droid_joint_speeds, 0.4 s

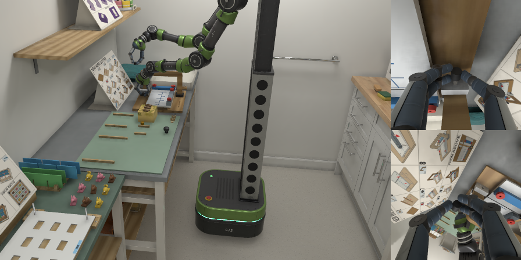R joints 11 24 75 56 -63 134, 704 -190 221, 18 44 -88, -80 -45 -39, 10, tips 0 -14 146, 12 12 147, -12 14 147. L joints -26 22 56 -13 -32 -139, 626 -64 50, 8 -30 -95, 100 3 8, 14, tips 0 16 145, 12 -14 146, -12 -14 146. Torso joints 816. Base. Camera 76 2133 949, 8 -88 -46, -99 -10 3

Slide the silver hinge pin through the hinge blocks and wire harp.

[0.05, -0.06, -0.38, -0.02, 0.00, 0.02, 0.94, 0.000, 0.000, 0.000, 0.000, 0.000, 0.000, 0.000, 0.000, 0.000, -0.02, 0.02, -0.05, -0.03, 0.02, 0.04, 0.84, 0.000, 0.038, 0.011, 0.000, -0.035, 0.009, 0.000, -0.032, 0.008, 0.000, 0.000, 0.000, 0.000]
